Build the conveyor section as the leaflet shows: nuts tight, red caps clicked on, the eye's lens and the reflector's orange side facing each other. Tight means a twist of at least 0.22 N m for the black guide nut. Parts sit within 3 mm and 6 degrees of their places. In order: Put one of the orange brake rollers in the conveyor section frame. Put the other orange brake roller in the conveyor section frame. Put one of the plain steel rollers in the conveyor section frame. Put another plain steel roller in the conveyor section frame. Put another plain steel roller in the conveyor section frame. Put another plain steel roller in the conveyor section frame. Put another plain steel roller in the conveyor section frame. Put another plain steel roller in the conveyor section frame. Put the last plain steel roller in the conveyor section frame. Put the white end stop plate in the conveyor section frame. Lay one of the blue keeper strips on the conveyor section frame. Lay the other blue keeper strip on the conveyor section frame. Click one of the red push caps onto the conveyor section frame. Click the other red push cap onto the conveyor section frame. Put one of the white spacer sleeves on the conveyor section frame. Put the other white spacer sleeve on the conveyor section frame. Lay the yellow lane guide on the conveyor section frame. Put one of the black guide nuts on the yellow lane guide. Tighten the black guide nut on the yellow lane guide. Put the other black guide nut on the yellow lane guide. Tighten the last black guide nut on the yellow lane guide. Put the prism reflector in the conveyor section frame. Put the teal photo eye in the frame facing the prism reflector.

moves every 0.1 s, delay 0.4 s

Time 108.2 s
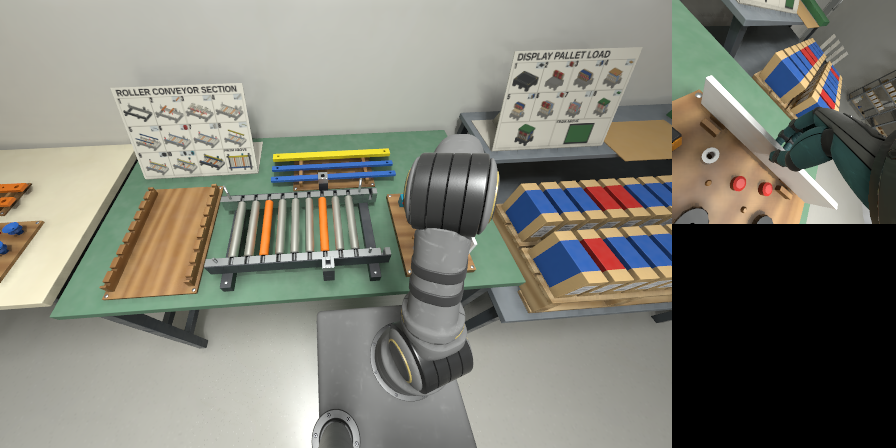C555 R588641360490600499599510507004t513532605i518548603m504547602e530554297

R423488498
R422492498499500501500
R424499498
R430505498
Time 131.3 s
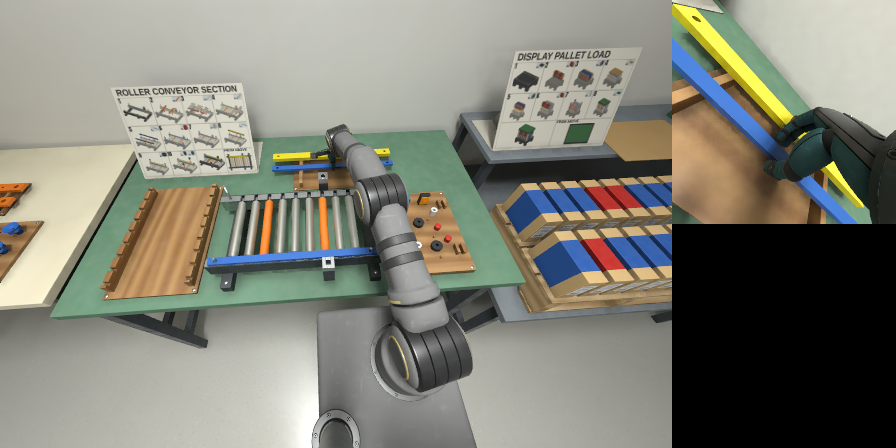C555 R496658426501600500492500600031t513517604i520561605m506561605e519591327

Rt500506500i499494499m498494498
Rt500507500
Rt500508500i499494499m499494498
Rt501507500i499495499m500495499
Rt501508499i500495499m500495499
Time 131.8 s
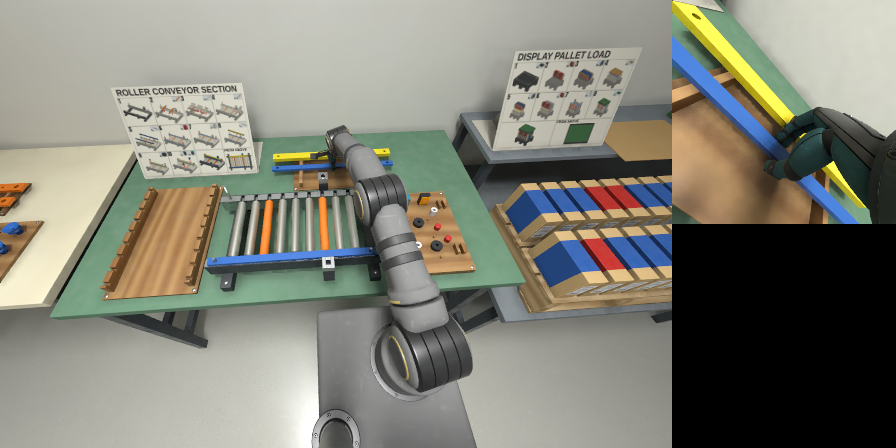C555 R496658426501600500492500600028t513519605i519559606m505559606e519591327

Rt500509498i500494498m500494497
hold
Rt499510498m500495498
hold
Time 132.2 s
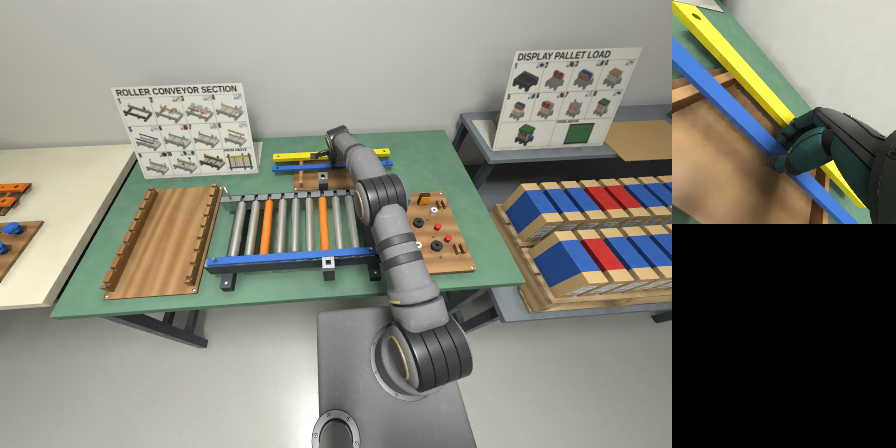C555 R496658426501600500492500600017t513525605i518554605m503554604e519591327

Rt499510498
hold
hold
R501492500
R501483500
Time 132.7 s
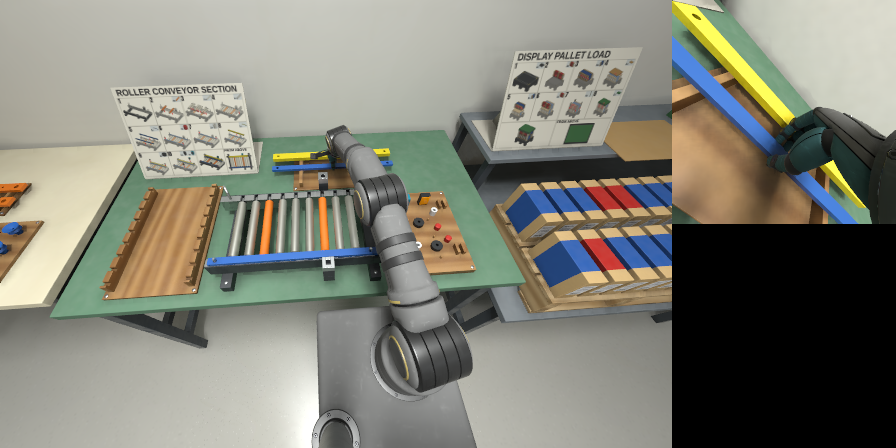C555 R496658426501600500492500600016t512525606i519553604m503553603e519591327

R501474500
R501470500
R500472500
R500476500
R500484500
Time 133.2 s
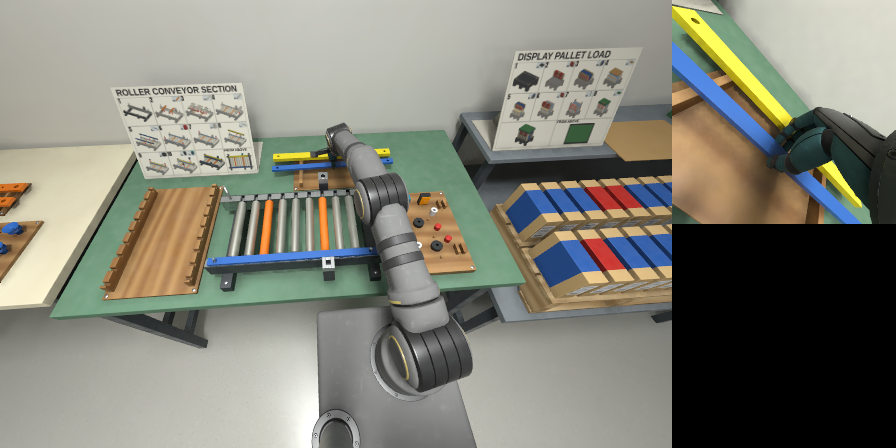C555 R496656426501600500492500600016t512524606i519553604m503553603e519591326

R501491499
hold
hold
hold
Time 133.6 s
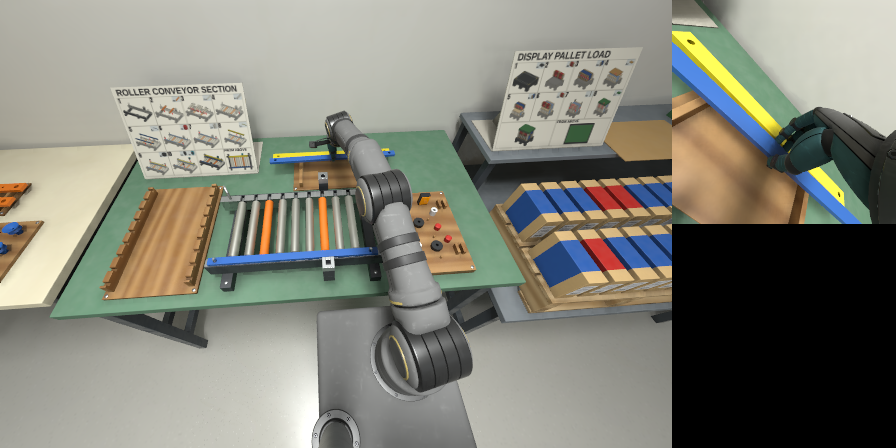C555 R496647426501600500492500600016t512524606i519553604m503553603e520588325

R496493493
R490486484499500500500
R480479470
R473475458498501500500
R466474448
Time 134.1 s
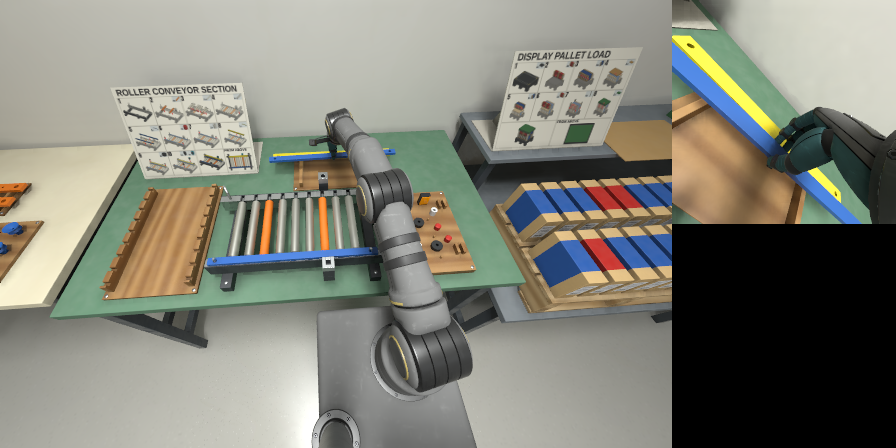C555 R496646426501600500492500600016t512524606i519553604m503553603e520587325

R463474443498501500500
R462475440498501499500
R462477440
R463481442498501499500
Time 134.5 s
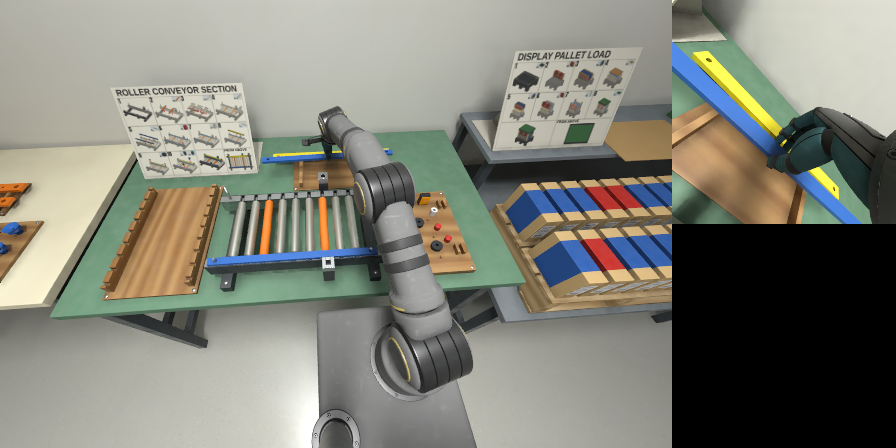C555 R490641418501600499493501600016t512524606i519553604m503553603e518577319

R466485446497501500500
R472493456
R480499468498501500500
R489502482
